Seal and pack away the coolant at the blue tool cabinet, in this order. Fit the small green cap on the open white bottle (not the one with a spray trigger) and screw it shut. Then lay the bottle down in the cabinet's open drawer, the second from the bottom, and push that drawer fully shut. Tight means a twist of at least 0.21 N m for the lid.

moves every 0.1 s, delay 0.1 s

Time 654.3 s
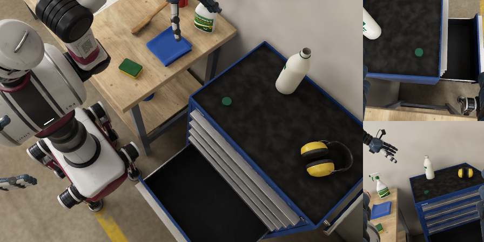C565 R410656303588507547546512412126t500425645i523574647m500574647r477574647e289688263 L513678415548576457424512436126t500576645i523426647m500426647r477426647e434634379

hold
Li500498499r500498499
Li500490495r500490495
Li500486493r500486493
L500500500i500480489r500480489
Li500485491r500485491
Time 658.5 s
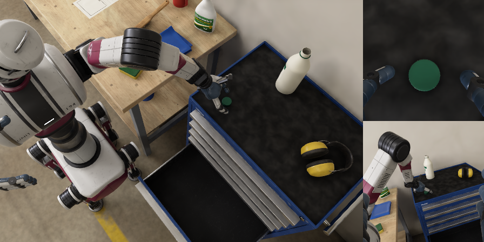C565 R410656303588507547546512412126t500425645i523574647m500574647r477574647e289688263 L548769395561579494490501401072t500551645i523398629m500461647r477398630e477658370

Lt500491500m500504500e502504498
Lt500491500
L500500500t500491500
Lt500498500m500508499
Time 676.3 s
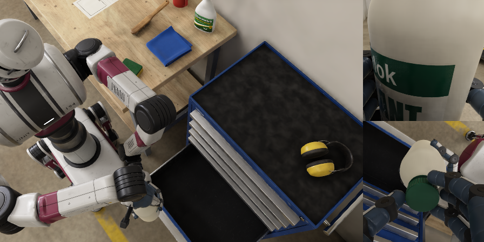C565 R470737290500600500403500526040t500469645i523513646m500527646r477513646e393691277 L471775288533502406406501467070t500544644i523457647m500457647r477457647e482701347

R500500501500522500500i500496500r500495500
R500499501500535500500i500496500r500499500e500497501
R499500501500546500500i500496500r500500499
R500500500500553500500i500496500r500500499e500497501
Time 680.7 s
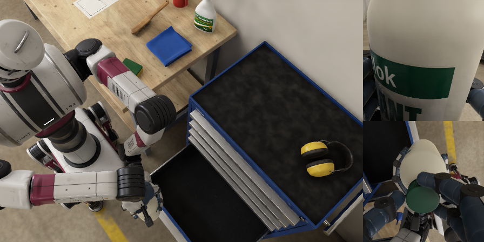C565 R470738290500600500414500450051t500464644i523512645m500533646r477525647e391671288 L471775288533502406406501467070t500544644i523457647m500457647r477457647e482701347

Rt500496500i500523500m500503500r500510500
Rt500502500i500508500
Ri500500501
hold
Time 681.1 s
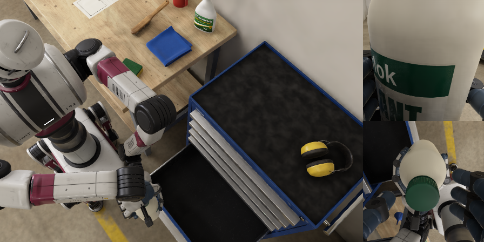C565 R470738290500600500414500450064t500458645i523541646m500540646r477539647e391671288 L471775288533502406406501467070t500544644i523457647m500457647r477457647e482701347

hold
R500499500
R500498500
R499496501
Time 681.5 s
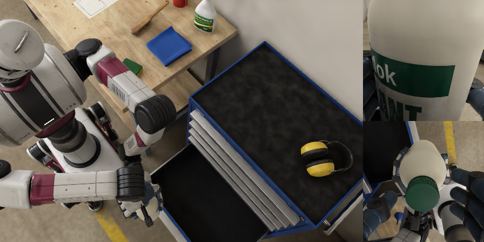C565 R471738290500600500414500450062t500459645i523539647m500539646r477539647e391671288 L471775288533502406406501467070t500544644i523457647m500457647r477457647e482701347

R499487501
R497479499499499500500
R487476493497496498500e483484494
R475477486495494495500e467476484
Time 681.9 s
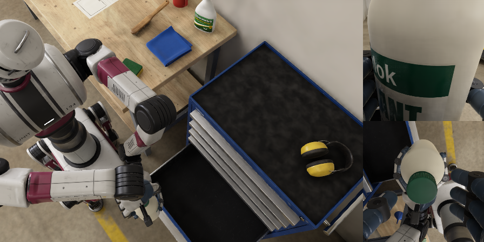C565 R470732289501600499414500449062t500459645i523539647m500539646r477539647e388667288 L471775288533502406406500467070t500544644i523457647m500457647r477457647e482701347

R465486479493491493500e455473479
R459495477491490493500e449475478 L500499500501500501500
R458499476490489493500e446480478 L504502500504499502500
R458499476490489492500e445484481 L509506500508499503500
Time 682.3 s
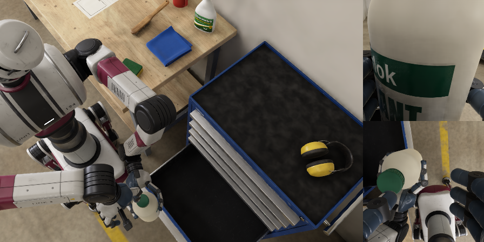C565 R455727281512599488422502438062t500459645i523539647m500539646r477539647e367657279 L472776288533503406406500467070t500544644i523457647m500457647r477457647e483700347

R458500476491489493500e445489483 L514511500512498505500
R460500477492490493500e448493486 L518514500515497506500
R468500481493492494500e456497489 L520515500516497506500
R475500486495494496500 L519514500516497506500
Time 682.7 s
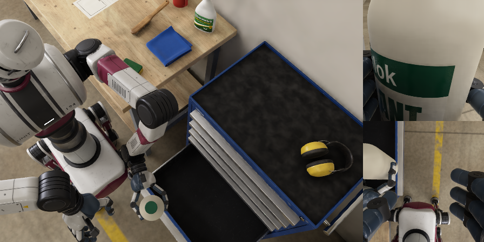C565 R438727270525594478433501426062t500459645i523539647m500539646r477539647e345653273 L478782287536522409407500463070t500544644i523457647m500457647r477457647e484694351

R486500493497497499500 L516511501514497506500
R495500498499499500500 L512508501511498505500
L507503501
L502500501503499501500
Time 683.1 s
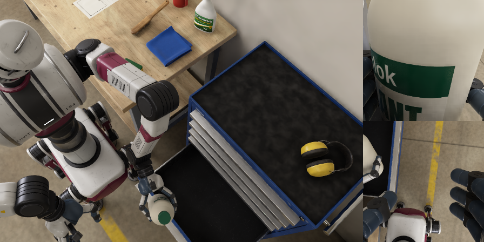C565 R433727268529593476436500423062t500459645i523539647m500539646r477539647e340653272 L484787287536540416408500461070t500544644i523457647m500457647r477457647e485689353

hold
hold
hold
R501506500e504492513 L500504500e507508504
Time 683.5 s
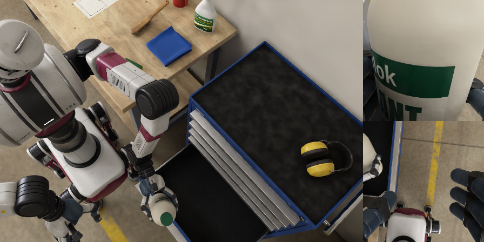C565 R433727268529593476436500423062t500459645i523539647m500539646r477539647e340653272 L485787287537541417408500460070t500544644i523457647m500457647r477457647e484688353

R501514499e508486526 L499513500e515519507
R501522499500500501500e511489532 L500522502501500501500e520529507
R501527499501500501500e514495532 L500527501e521534505
R500530499e516500530 L499530500501501501500e521537503
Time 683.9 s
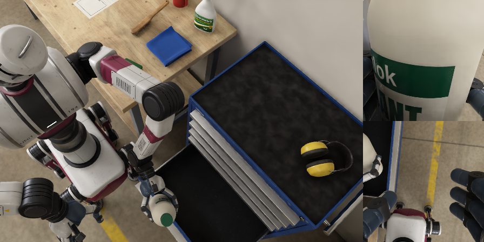C565 R434735267528593476436499423062t500459645i523539647m500539646r477539647e345649284 L485795288537542417408500460070t500544644i523457647m500457647r477457647e492700355

R500525499e511507518 L499525500e518531501
R500522500e503518495 L499521501e516528499
R499520500e496527476 L500518501e515526499
R499520500e494533466 L499518500e516526499
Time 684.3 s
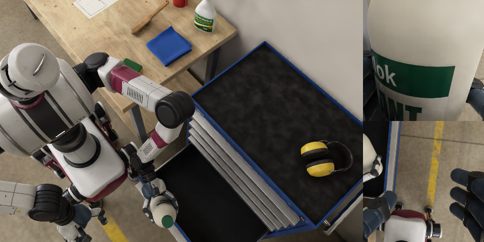C565 R434746267528593477436500423062t500459645i523539647m500539646r477539647e347656284 L484806288536542417408500460070t500544644i523457647m500457647r477457647e499714354

R500519501e493537462 L500517500e517527499
R499517501e494540461 L500516500500500500500e518528499
R498512501e493538465 L500510500e518525501
R498504502499500499500e494526477 L500501500499500499500e514517503
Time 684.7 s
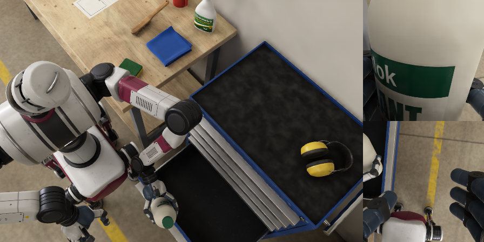C565 R434754267528593477436500423062t500459645i523539647m500539646r477539647e344672268 L484814287536542417408500460070t500544644i523457647m500457647r477457647e507726354

R498497502e496510491 L500495500e507507504
Re499501499
hold
hold
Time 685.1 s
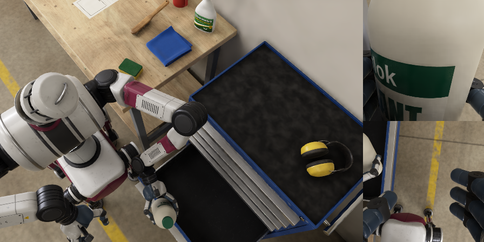C565 R433753268529593475436500423062t500459645i523539647m500539646r477539647e342675266 L484813287536541416408500460070t500544644i523457647m500457647r477457647e509727355

hold
R500500501 L504506507504499502500
L509513514509499504500
L515522520514498507500
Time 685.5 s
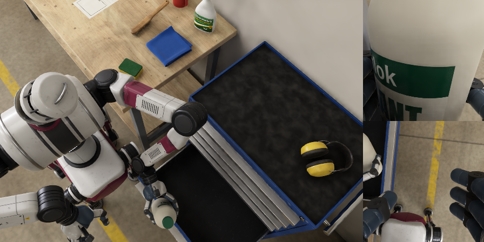C565 R433753268529593476436500423062t500459645i523539647m500539646r477539647e342675266 L486816289536545418409500460070t500544644i523457647m500457647r477457647e510726357

L519526523516498508500
L520529526518498508500
L520530527518498509500
L519530527518497509500
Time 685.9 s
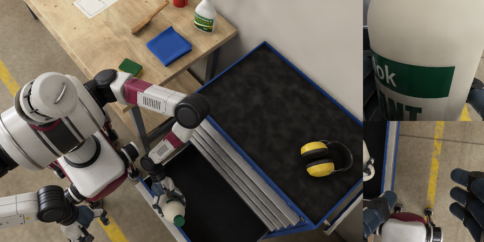C565 R433753268529593476436500423062t500459645i523539647m500539646r477539647e343675266 L494828299532566432410500457070t500544644i523457647m500457647r477457647e512723363

L518530527518497509500
L517531526518498510500
L516532526518498510500
L514533527518497510500t500465494m500523496r500524495
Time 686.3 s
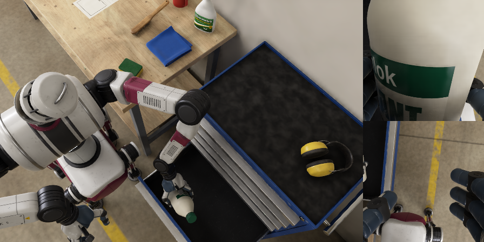C565 R433754268529593476436500423062t500459645i523539647m500539646r477539647e343675266 L502843310524585452411499454070t500544644i523457647m500457647r477457647e511722362

L511534527518497511500
L509536527517497511500
L507538526516498511500
L506542525515498511500
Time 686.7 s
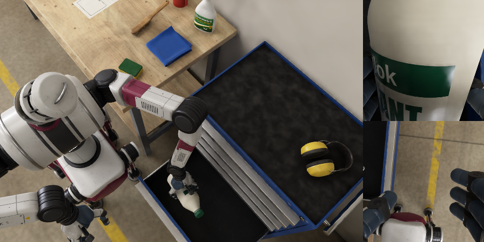C565 R433754268528593476436500423062t500459645i523539647m500539646r477539647e343675266 L506860322511596476413497450070t500544644i523457647m500457647r477457647e508728353

L506545523514498510500
L504549518512498508500
L503550513509499506500
L501552508505499503500
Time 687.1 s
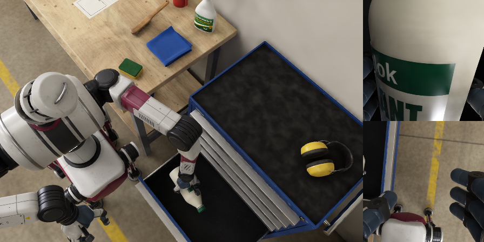C565 R433754268528593476436500423062t500459645i523539647m500539646r477539647e343675266 L508881331497600494415495447070t500544644i523457647m500457647r477457647e502747343

L501552505502500501500
L500548502
L500541500
L500531500
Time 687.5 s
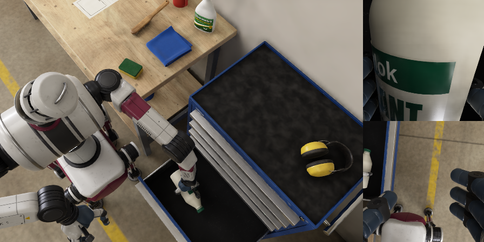C565 R433754268528593476436500423062t500459645i523539647m500539646r477539647e343675266 L508903333494600498415494447070t500544644i523457647m500457647r477457646e497769344

L501523501
L502516500
L501512500
L500509500
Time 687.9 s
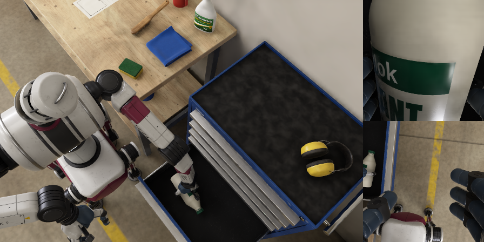C565 R433754268528593476436500423062t500459645i523539647m500539646r477539647e343675266 L508914333495600498415494447070t500544644i523457647m500457647r477457646e493779345

L500507501
L500504500
hold
hold
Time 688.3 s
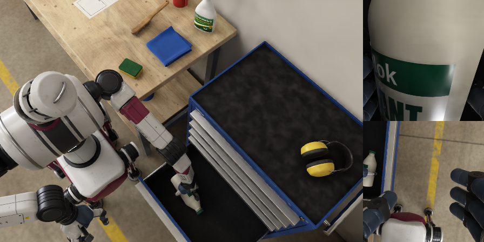C565 R433754268529593476436500423062t500459645i523539647m500539646r477539647e343675266 L509915333495600497415495447070t500544644i523457647m500457647r477457646e492781346

hold
L500506501t500473496i500518497m500518497r500518497
Lt500491500i500506500m500506500r500506500
Lt500501500i500499500m500499500r500499500
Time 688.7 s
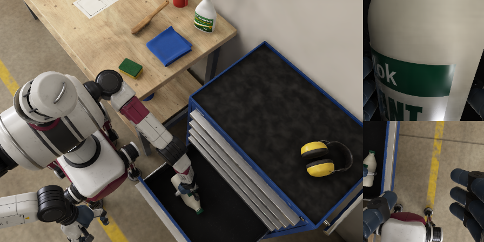C565 R433754268529593476436500423062t500459645i523539647m500539646r477539647e343675266 L509915333495600497415495447070t500544644i523456646m500457646r477457646e492781346

L500505501500500500500t500502500i500498500m500498500r500498500
Lt500503500i500497500m500497500r500497500
Lt500505500i500496500m500495500r500495500
Lt500512500i500489500m500488500r500489500
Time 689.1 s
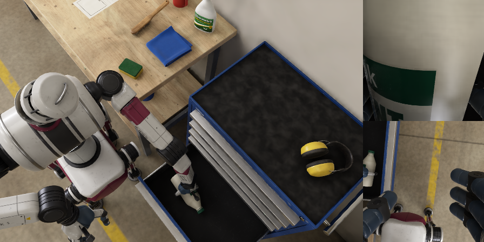C565 R433754268528593476436500423062t500459645i523539647m500539646r477539647e343675266 L509917333495600497415495447074t500546644i523454647m500454647r477454646e492782346

Lt500511501i500490500m500490500r500490500
hold
Lr500497500
hold
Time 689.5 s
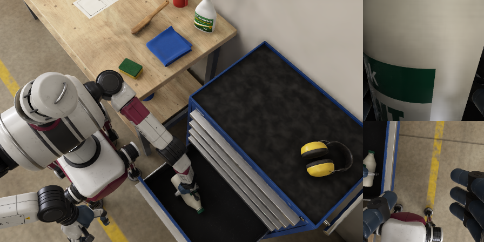C565 R433754268528593476436500423062t500459645i523539647m500539646r477539647e343675266 L509917333495600497415495447095t500557645i523444647m500444647r477444646e492782346

hold
hold
hold
L500498500
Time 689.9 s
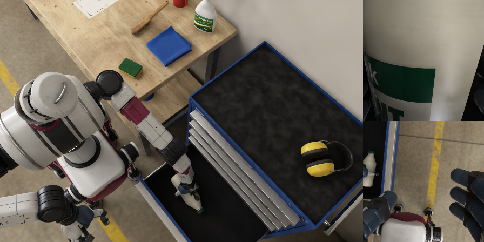C565 R433754268528593476436500423062t500459645i523539647m500539646r477539647e343675266 L509917333495600497415495447097t500558645i523444647m500444647r477444646e492782346

L500488500
L500475500
L499461499500499500500
L498452499499498500500
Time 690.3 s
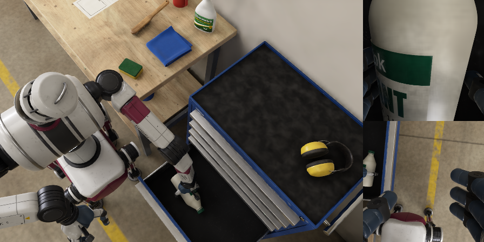C565 R433754268528593476436500423062t500459645i523539647m500539646r477539647e343675266 L509909333496600497416495447097t500558645i523444647m500444647r477444646e497771344

L496448497498495500500
L492448495496491500500
L489448492494487500500
L487449490493485501500
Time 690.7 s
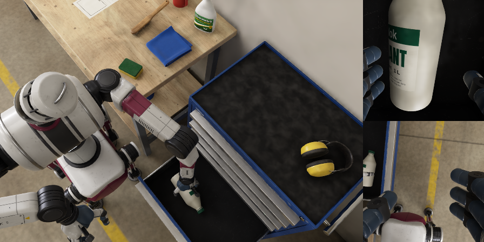C565 R433754268528593476436500423062t500459645i523539647m500539646r477539647e343675266 L506887331498600492421493439097t500558645i523444647m500444647r477444646e506748348

L487452489493484501500
L487455490493484500500e512464525
L488462492493486500500e509471523
L491471493494489500500e506479518
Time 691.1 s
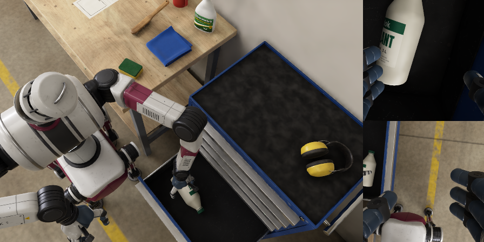C565 R433754268528593476436500423062t500459645i523539647m500539646r477539647e343675266 L501867326501598481437486424097t500558645i523444647m500444647r477444646e511732358

L495484496e503489510
hold
hold
hold
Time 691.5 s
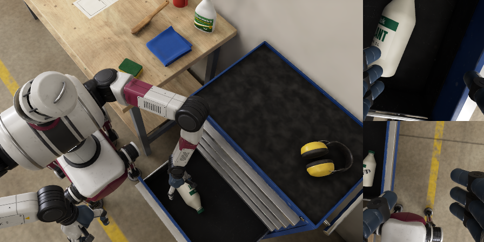C565 R433754268528593476436500423062t500459645i523539647m500539646r477539647e343675266 L499861325502597477442483420097t500558645i523444647m500444647r477444646e512729360

L489499493499495500500t500493500i500504500m500504500r500505500
L477498485497490500500t500486500i500512500m500512500r500512500
L465497479496487500500i500512500m500512500r500513500
L458497475495484500500t500492500i500512500m500512500r500512500
